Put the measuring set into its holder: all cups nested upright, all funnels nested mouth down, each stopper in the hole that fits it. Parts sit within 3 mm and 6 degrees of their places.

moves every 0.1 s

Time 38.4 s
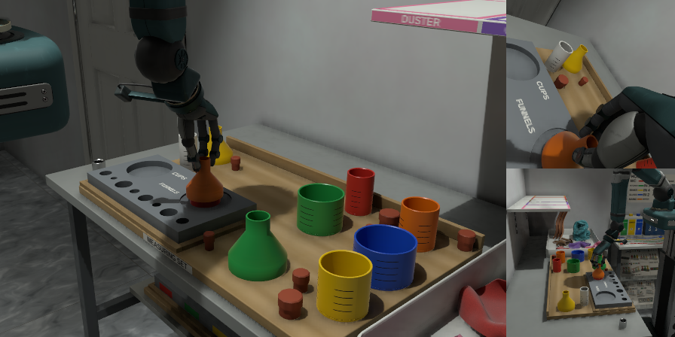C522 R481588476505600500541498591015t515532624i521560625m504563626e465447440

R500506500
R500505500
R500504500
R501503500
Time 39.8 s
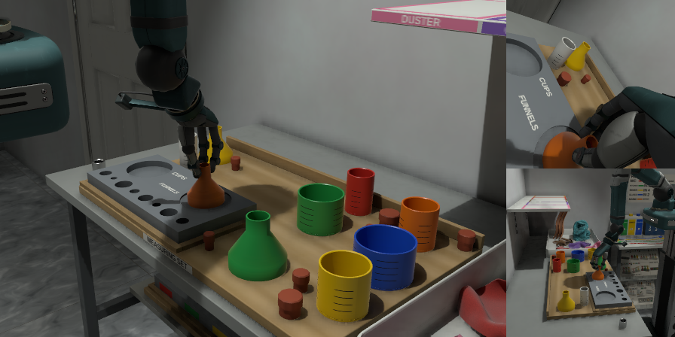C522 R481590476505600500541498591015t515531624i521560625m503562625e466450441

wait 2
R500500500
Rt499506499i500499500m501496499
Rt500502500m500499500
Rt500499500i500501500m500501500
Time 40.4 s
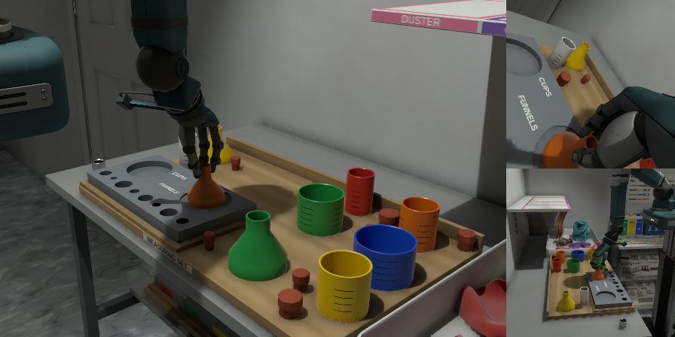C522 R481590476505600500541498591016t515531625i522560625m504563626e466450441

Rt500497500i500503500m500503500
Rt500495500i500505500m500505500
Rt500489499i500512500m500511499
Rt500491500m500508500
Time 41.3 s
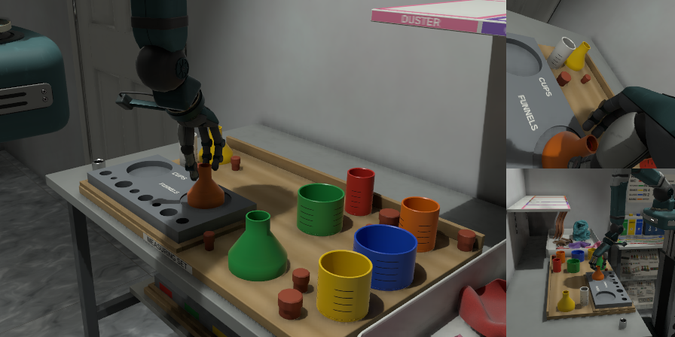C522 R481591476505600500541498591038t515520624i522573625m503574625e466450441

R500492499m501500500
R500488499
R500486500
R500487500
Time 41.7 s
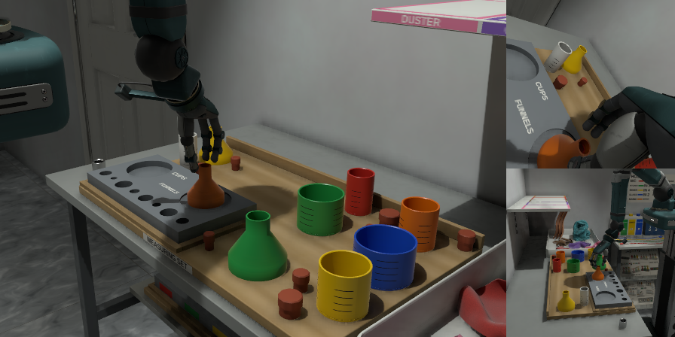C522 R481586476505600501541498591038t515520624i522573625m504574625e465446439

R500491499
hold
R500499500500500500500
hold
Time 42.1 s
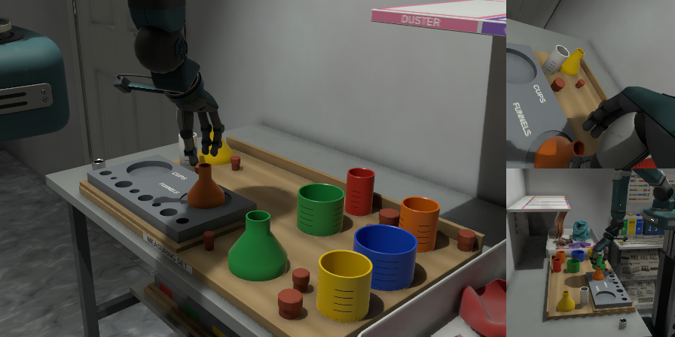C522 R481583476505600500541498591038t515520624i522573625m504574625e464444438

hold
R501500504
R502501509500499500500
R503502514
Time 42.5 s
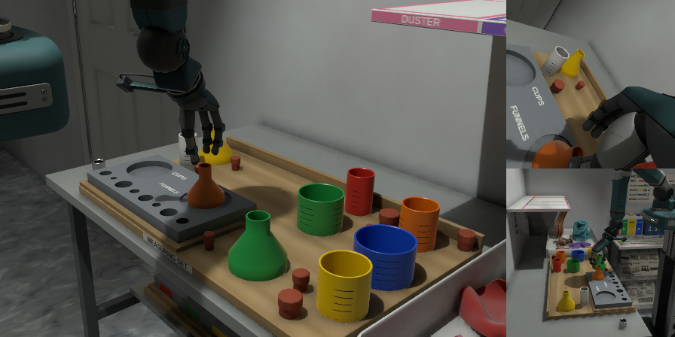C522 R481584479505600500540498592038t515520624i522573625m504574625e464444438

R505502518
R506502523500499500500
R506502527500499501500
R506502529
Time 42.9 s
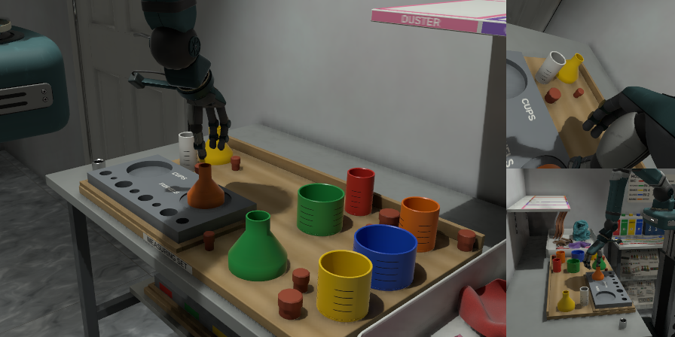C522 R484585489504600500539498592038t515520624i522573625m504574625e463447440

R507503530
R507502529500500501500
R506502528
R507502530501500501500
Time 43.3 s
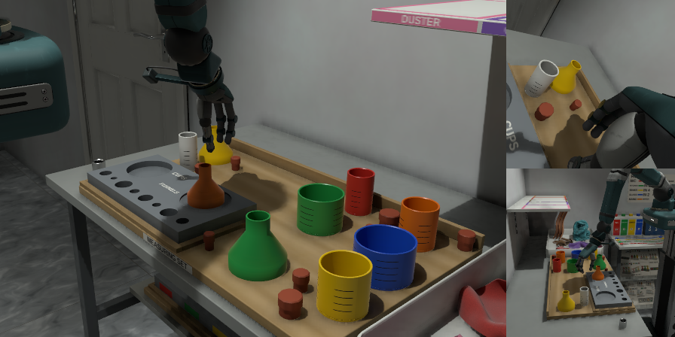C522 R486586502502600500539499592038t515520624i522573625m504574625e463451443

R507503531501500501500
R508502531500500501500
R508501530500500501500
R507501530
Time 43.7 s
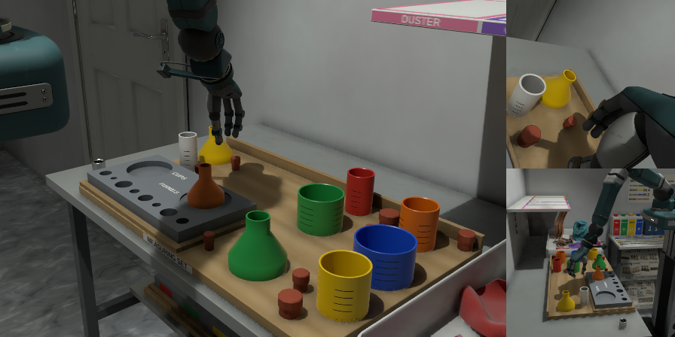C522 R489587516500600500539500592038t515520624i522573625m504574625e463457446

R506503530
R506506529
R506509527500499500500
R505514523
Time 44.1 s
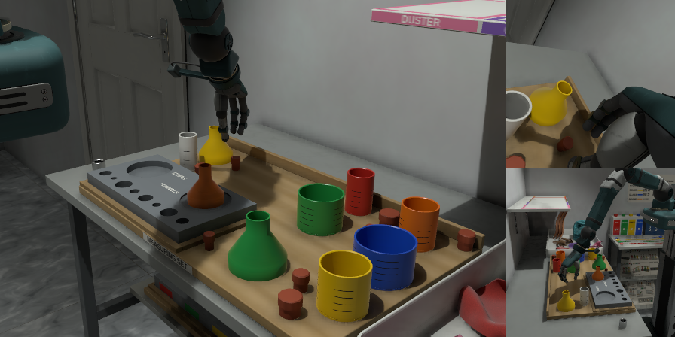C522 R492590528500600499538501593038t515520624i522573625m504574625e463466450

R504519519
R502524512501500500500
R501526505
R501523500
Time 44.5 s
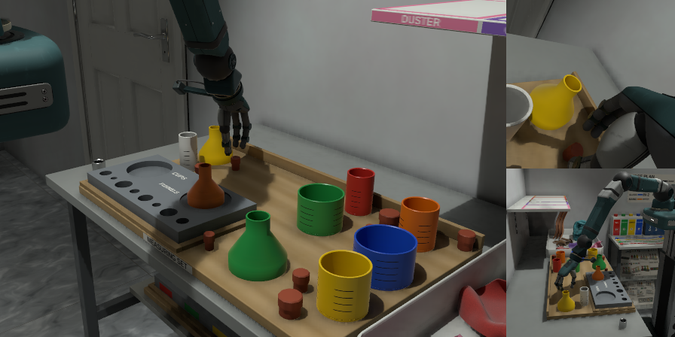C522 R493601532500600499538501593038t515520624i522573625m504574625e464478453

R501518499
R500514499
R500509500
R500505500
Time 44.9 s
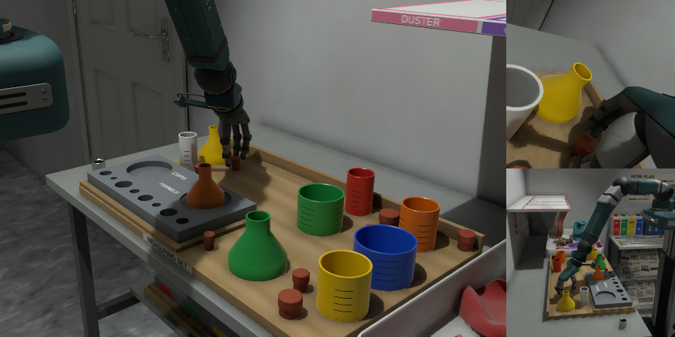C522 R493606532500600500538500593038t515520624i522573625m504574625e464484454

hold
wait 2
Rt500505500i499496500m500495500
hold
Rt500505500i500496500m500495500
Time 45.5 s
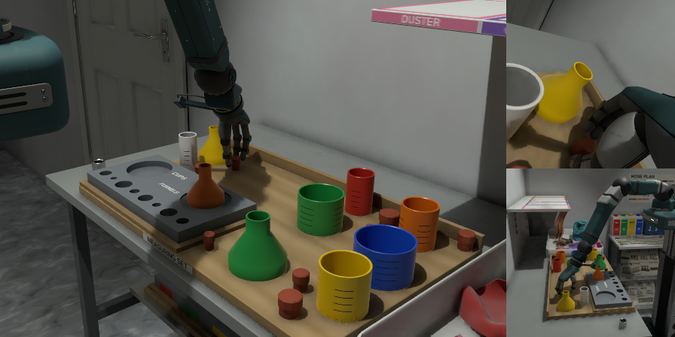C522 R493606532500600500538500593034t515523624i521571625m504571626e464484454

Rt500505500i500496500m500495500
Rt500504500i500496500m500495500
Rt500504500i500496500m500495500
Rt500505500i500496500m500495500
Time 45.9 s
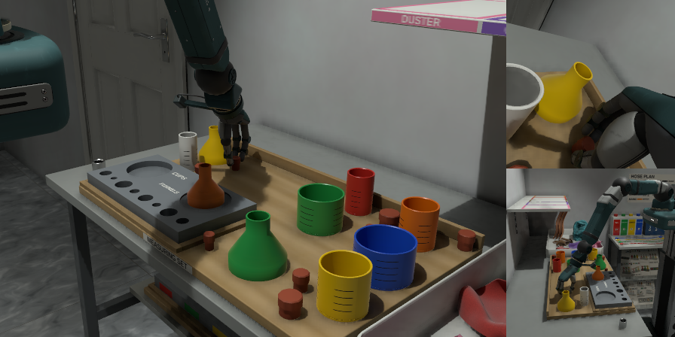C522 R493606532500600500538500593022t515529625i521565625m505564626e464484454

Ri500496500m500495500
Rt499500500i500496501m500499500
Ri500496500
Ri500495500
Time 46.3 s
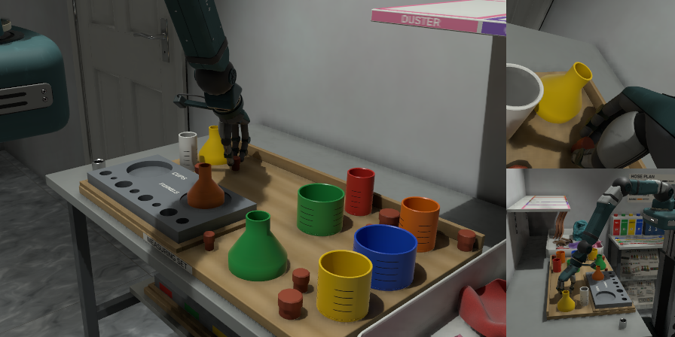C522 R493606532500600500538500593018t515530625i521562626m504563626e464484454

Ri500493499
Rt501506499i500498499m500497499
Rt501511497i500497498m500496498
Rt501509498i500498499m500497499
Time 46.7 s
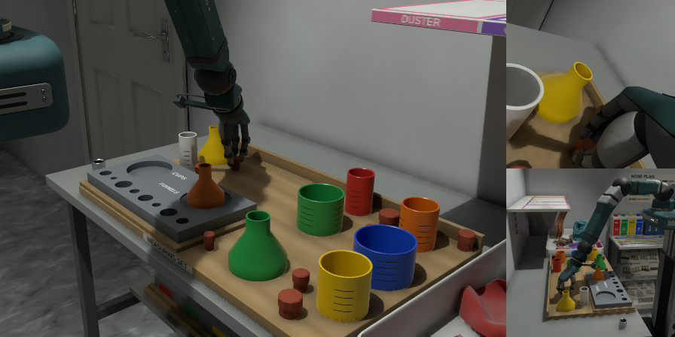C522 R493606532500600500538500593015t515530625i521559625m504562625e464484454

R500497500t501509498i500496499
R500494500t501508498
R500488500m500496498
R501483500t501507498
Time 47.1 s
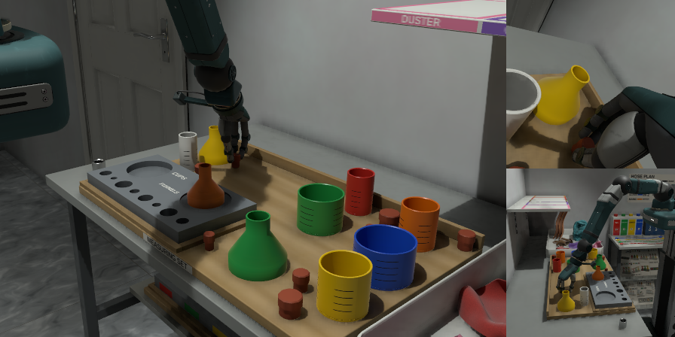C522 R493604532500600500538500593015t515531624i522559625m504562626e464482454

R498479498
R493476494
R487480488500499500500
R482490482500498500500t500508498
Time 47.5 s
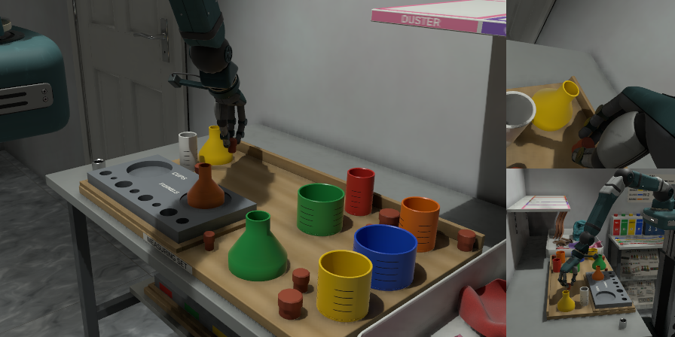C522 R490594530500600500537500593014t516531624i522559625m504562625e463471452

R479498478499498500500t500507498
R477500477499497500500
R477500478
R478501479499498500500
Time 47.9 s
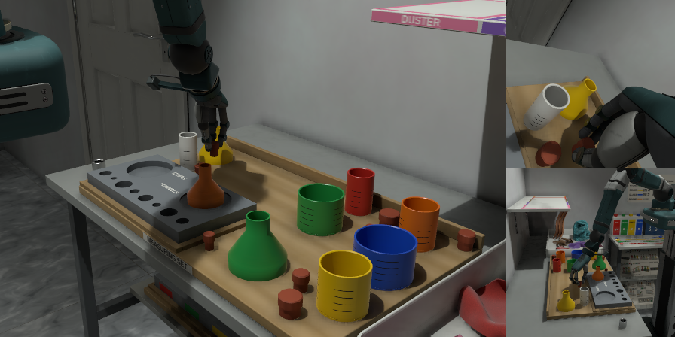C522 R482594521500600500534500594014t516531624i522559625m504562625e459464451

R479501480499497500500
R479501481499497500500
R478500480
R477501478499497501500
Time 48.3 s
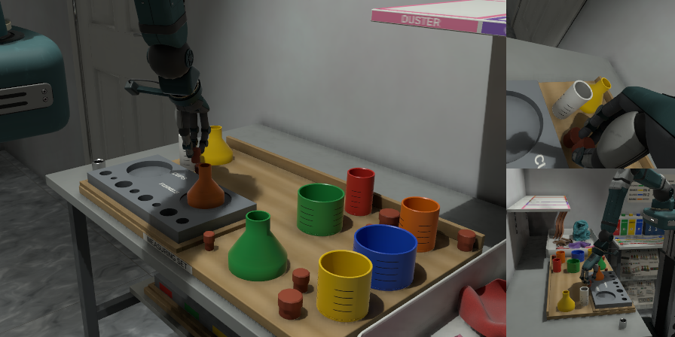C522 R472594511500600499530501595014t516531624i522559625m504562625e456460450

R478500478499497500500
R478500478500497500500
R478499479500497500500
R478499480499497500500
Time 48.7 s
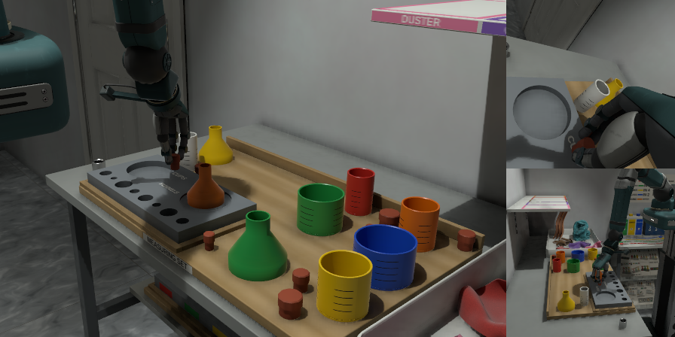C522 R463594501500600499525501597014t516531624i522559625m504562625e452456450

R478500480499496500500
R477501480500496500500
R478501480500496500500
R479501480499496501500
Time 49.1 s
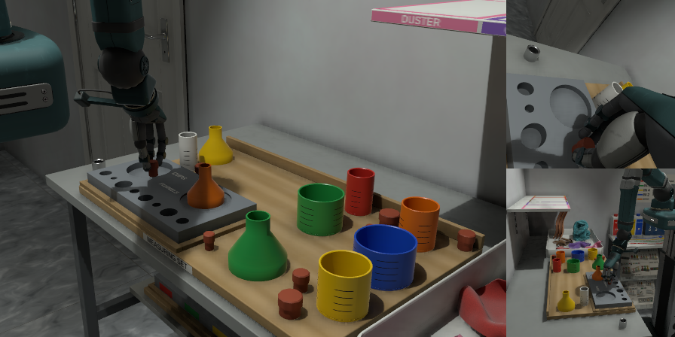C522 R453594492500600499520501598014t516531624i522559625m504562625e448454450

R482502483499497501500
R485505487500498500500
R490508491500498500500
R494509495
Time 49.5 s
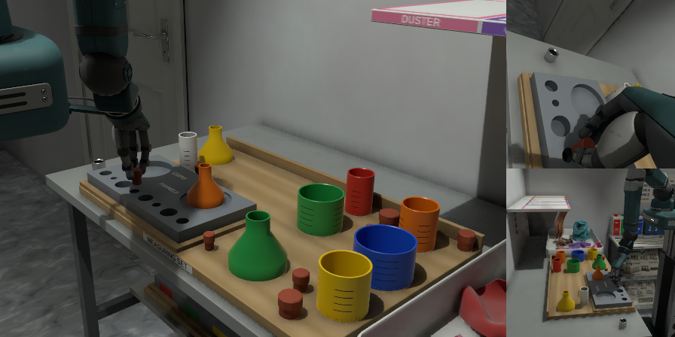C522 R447596486500600499516501599014t516531624i522559625m504562625e445455451

R497506498
R499503500
hold
hold
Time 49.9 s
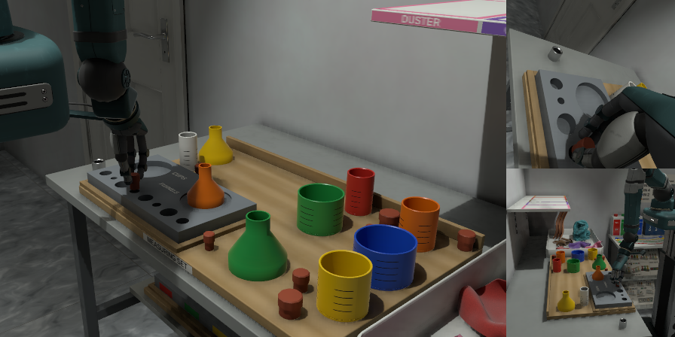C522 R447598486500600498515502599014t516531624i522559625m504562625e444457452

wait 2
R499500499
R499501499
R500502499
R500503499
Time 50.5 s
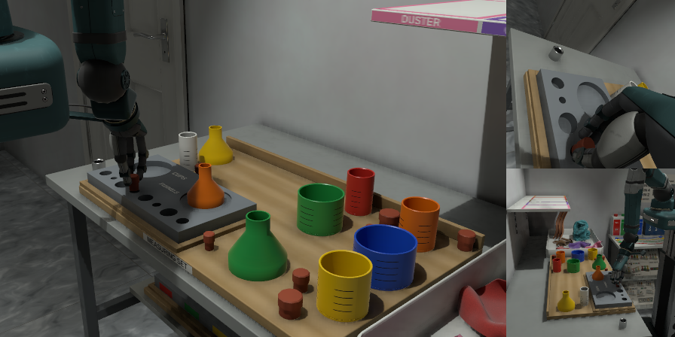C522 R446598485500600498515502599014t516531624i522559625m504562625e444457452

R500504499
R501504499
R501504500
R500504500
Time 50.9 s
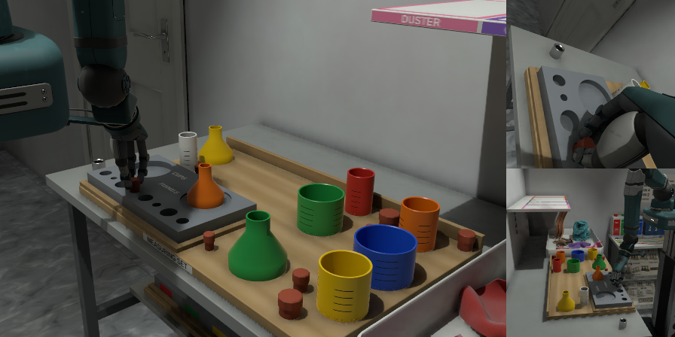C522 R447600485500600498515502599014t516531624i522559625m504562625e445459453

R500504500t499507499
R500504500
R500503500
R500503500
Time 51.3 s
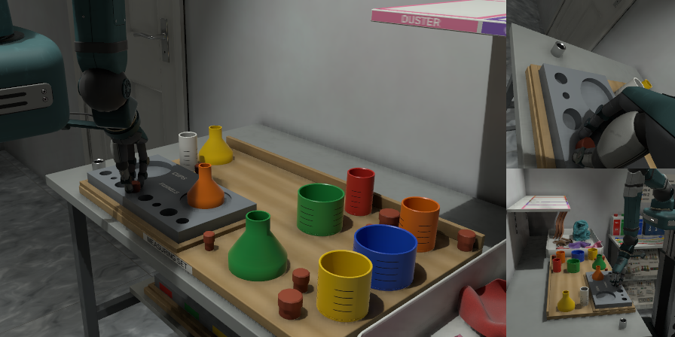C522 R446602485500600498515502599014t515531625i522558625m504562625e445460453

hold
R500502500
R500502501
R500502501
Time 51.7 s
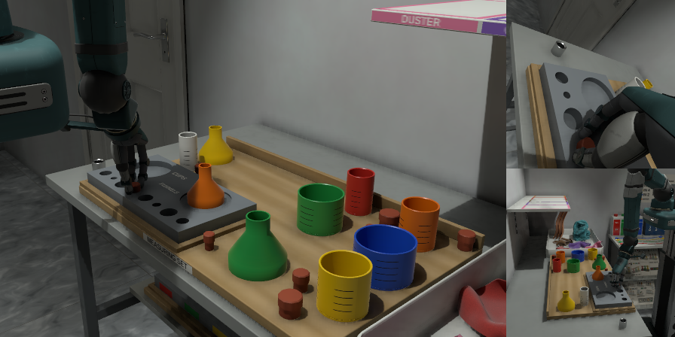C522 R446603485500600498515502599015t515531625i522558625m504562625e445461454

R500500500t500509497i499496498
hold
hold
hold
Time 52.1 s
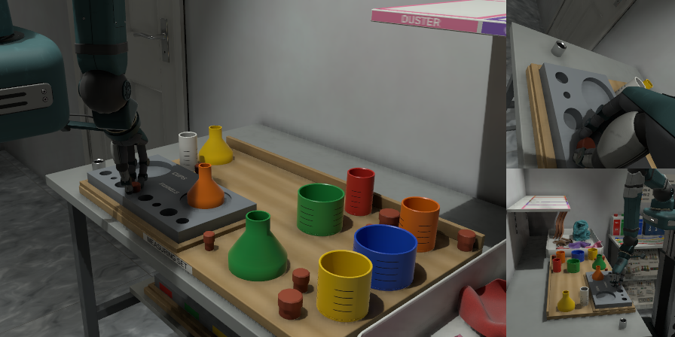C522 R446603485500600498515502599014t515531624i521558625m504562625e445461454

hold
hold
Rt500504499i500498499m500498499
Rt500501500i500501500m500500501
R500499500t500498500i500502500m500502500
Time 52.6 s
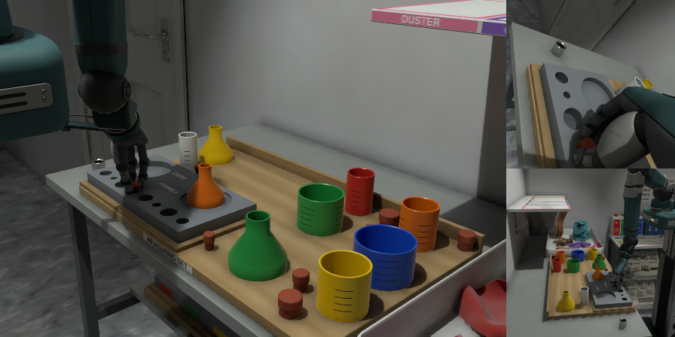C522 R446603485500600498515502599015t515531624i521559625m504562625e445461454

Rt500496500i500504500m500504500
Rt500490499i500512500m500511499
Rt500490500i500513501
Rt501494500
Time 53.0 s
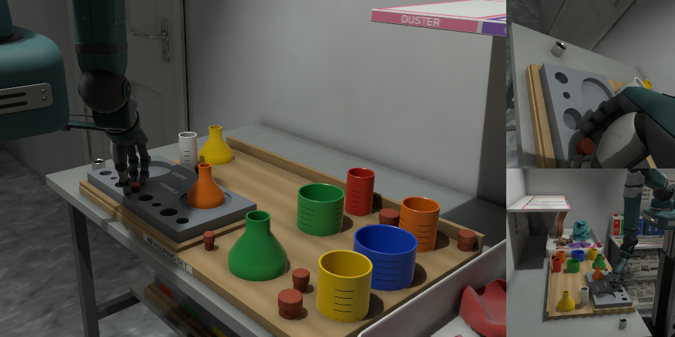C522 R446602485500600498515502599036t514521624i521571625m504573625e445461453

Rm500502500
Ri500501500
hold
R500500499
hold
R500496500
R500490500
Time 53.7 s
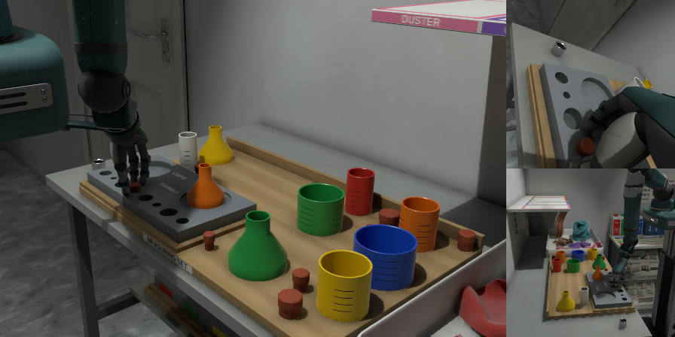C522 R446602485500600498515502599038t515520624i521573626m504574625e445460453

R500485500
R500485500
R500489500
R500495500
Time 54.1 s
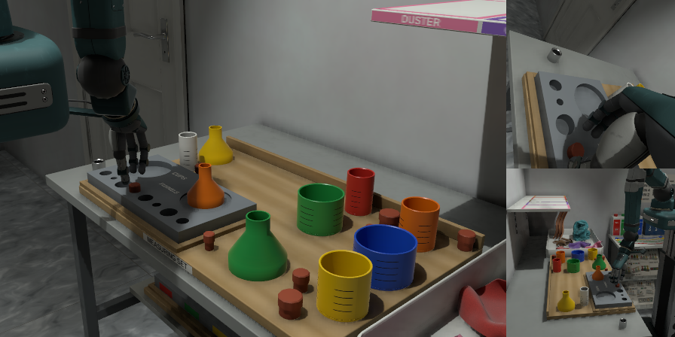C522 R446596485500600499515501599038t515520624i521573626m504574625e444455451

hold
hold
R502500503t500498500i500502500m500502500
R506500507500501500500
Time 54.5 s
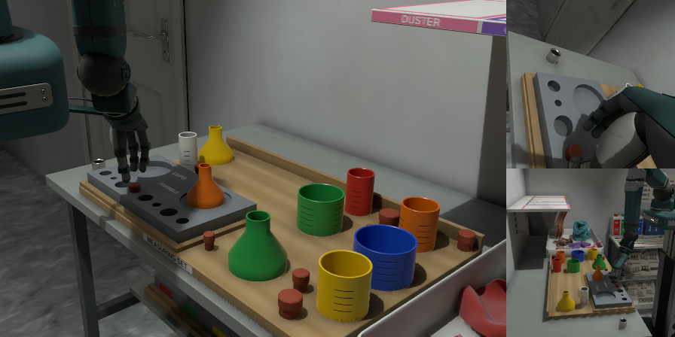C522 R447596486500600498516502599040t515520624i521574626m504575625e444455451

R510500511500502500500
R514500514500503500500
R517500519500503500500
R519499523501503500500
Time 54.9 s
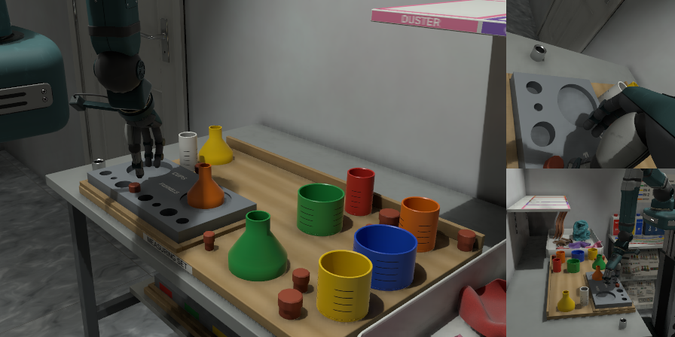C522 R453596494500600498520502598042t515519624i521575626m504576625e447456451

R520499525501504500500
R521500525501504500500
R521500524501503500500
R521499523501503500500
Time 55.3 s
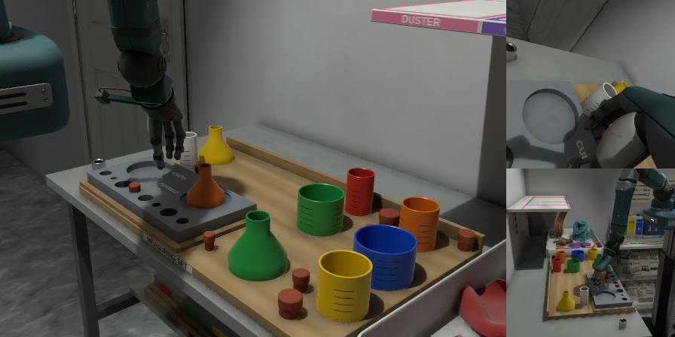C522 R462596505499600500525501597042t515519624i521575626m504576625e451458451

R522499523501503499500
R523499523501503499500
R523499523
R521501522500502500500
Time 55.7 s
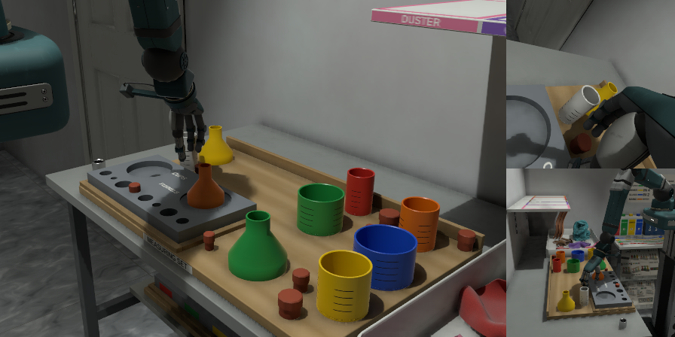C522 R471596515500600500529500596042t515519624i521575626m504576625e455462452

R517508518500502500500
R513515513
R507519507500501500500
R502518502
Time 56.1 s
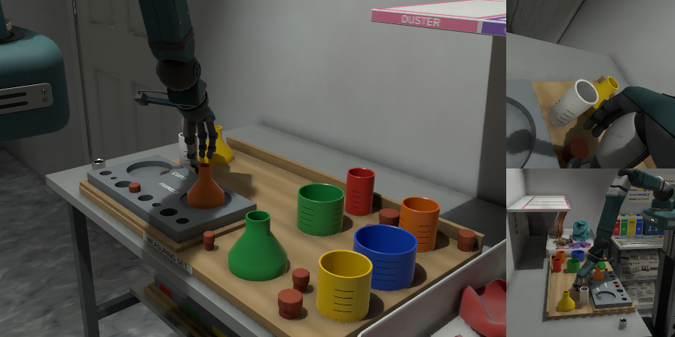C522 R475602520500600499531501595042t515519624i521575626m504576625e457470454

R500514499
R500511499
hold
R501502500
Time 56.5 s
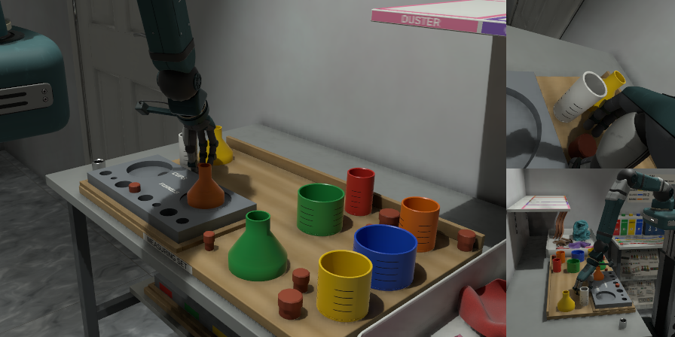C522 R475606520500600500531500595042t515519624i521575626m504576625e457474454

hold
R500500499
Rt500505500i500495500m500496500
hold
Ri500494500m500496500
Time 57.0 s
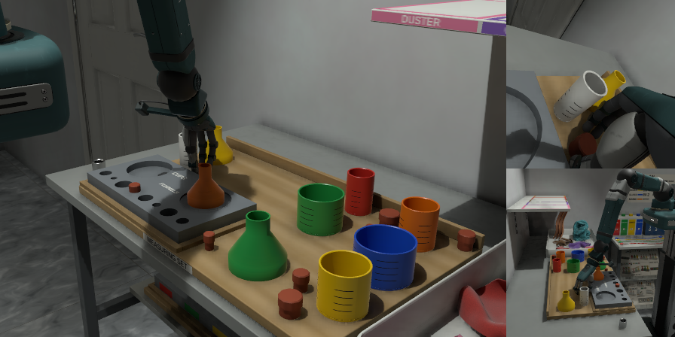C522 R475606520500600500531500595034t515523624i521571626m504572625e458474454

Rt500504500i500494500m500496500
Ri500494500m500496500
Rt500503500i500494500m500496500
Rt500504500i500499499m500496500
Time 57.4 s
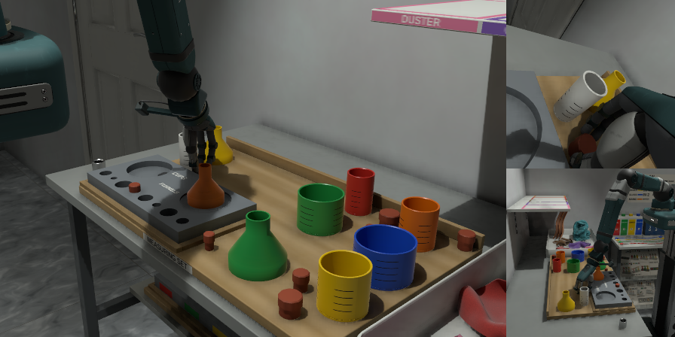C522 R475606520500600500531500595027t515525624i521565626m504568625e458474454

Rt500499500m500496500
Rt500501500i500498500m500501500
Rt500505499i500494500m500500499
Rt501509498i500493499m500499499
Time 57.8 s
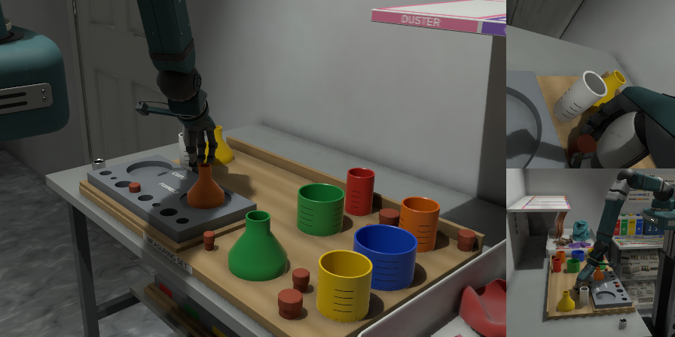C522 R475606520500600500531500595026t515525625i521565626m504567625e458474454

Rt500507499i500495499
hold
Rt501507499i499495499m500498500
R500496500t501508498i499494498
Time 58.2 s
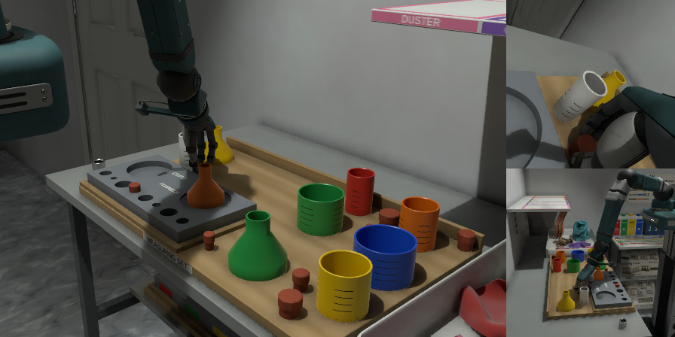C522 R475606520500600500531500595025t515526625i521564626m504567625e458474454

R501491500
R500484500
R499479500
R496478494
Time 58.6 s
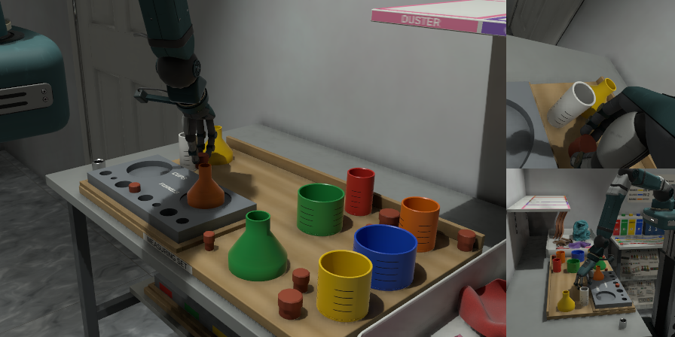C522 R475599520500600500531500595024t515526624i521564625m504567625e457468453

R494480488
R490488481500499500500
R486497476t502508498
R485500473500499500500
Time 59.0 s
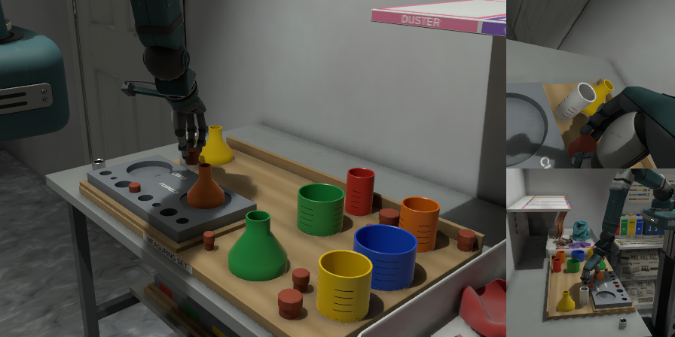C522 R470595510500600500530500596024t515526624i521564625m504567625e455460451

R484499472500498500500
R484498472
R484499471500498500500
R484499471
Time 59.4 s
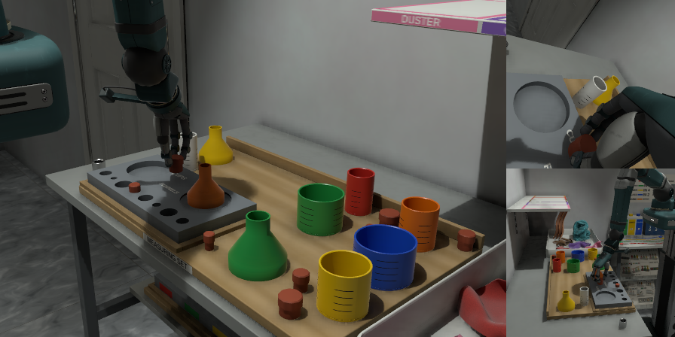C522 R465594499500600501527499596024t516526624i521564626m504567625e453456449

R485499471500499500500
R485499473500498500500
R485500474
R486500474499498500500
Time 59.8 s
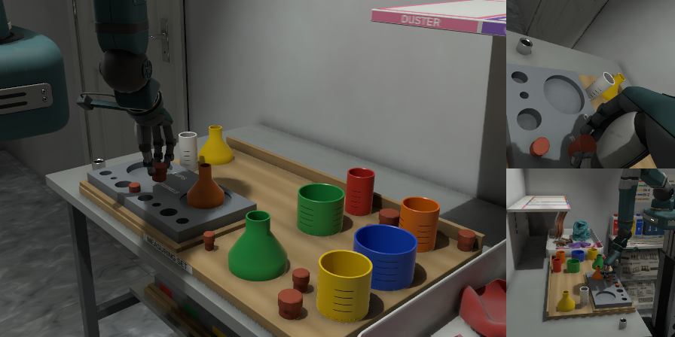C522 R458594487501600501525499597024t516526624i521564626m504567625e451453449

R487500476
R489503480500499500500
R492507484500499500500
R495509491
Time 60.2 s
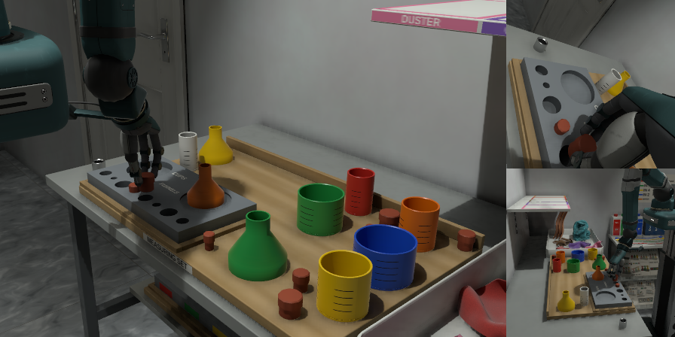C522 R454595478501600501523499597024t516526624i521564626m504567625e450454449

R497509497
R499505499
hold
Rt500508499i500493498m500497499
